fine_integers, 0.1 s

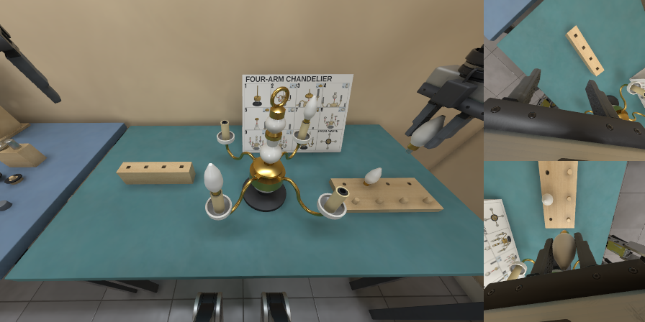R 398 -386 265, 0 0 -100, -97 -23 0, 33. L 365 353 357, 20 8 -98, 64 -77 7, 76. Base. Head 0 46. Camera 121 0 477, 70 0 -72, 0 -100 0
39825,-38601,26534,24668,-19442,63,3315,36512,35323,35666,-29267,-10641,-3460,7582,0,0,0,-15,7999

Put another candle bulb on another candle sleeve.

38637,-36299,27634,27161,-15677,-43,0,36494,35337,35648,-29269,-10646,-3463,7582,-15,1,1,7,7969
